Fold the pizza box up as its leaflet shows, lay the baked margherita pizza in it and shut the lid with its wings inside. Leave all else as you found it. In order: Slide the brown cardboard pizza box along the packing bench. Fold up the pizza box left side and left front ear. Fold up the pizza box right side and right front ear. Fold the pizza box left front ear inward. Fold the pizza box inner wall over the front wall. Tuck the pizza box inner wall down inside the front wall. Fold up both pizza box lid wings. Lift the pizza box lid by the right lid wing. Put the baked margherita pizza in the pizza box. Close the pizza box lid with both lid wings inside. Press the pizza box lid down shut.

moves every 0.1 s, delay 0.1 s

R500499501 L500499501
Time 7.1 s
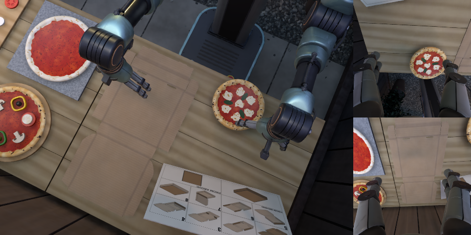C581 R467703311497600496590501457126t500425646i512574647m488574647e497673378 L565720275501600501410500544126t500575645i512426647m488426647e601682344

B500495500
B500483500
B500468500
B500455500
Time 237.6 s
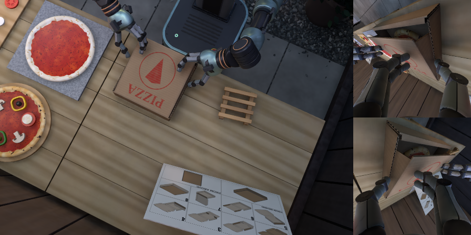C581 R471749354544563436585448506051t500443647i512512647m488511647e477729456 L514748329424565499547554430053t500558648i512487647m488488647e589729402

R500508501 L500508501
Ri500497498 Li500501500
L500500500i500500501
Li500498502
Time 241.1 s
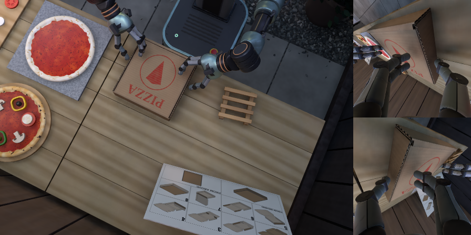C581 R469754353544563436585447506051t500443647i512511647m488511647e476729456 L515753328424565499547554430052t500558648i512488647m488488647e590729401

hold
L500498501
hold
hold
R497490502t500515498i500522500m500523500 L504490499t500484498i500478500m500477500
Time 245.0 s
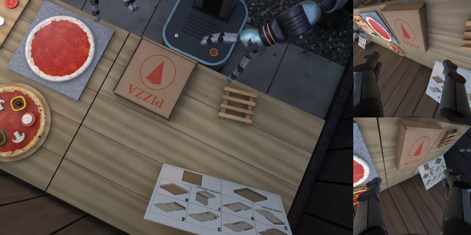C581 R455722374528556422587451496126t500425645i512574647m488575647e441712489 L541720330422559477557550435126t500575646i512426647m488426647e638712394

hold
hold
hold
hold
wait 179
done
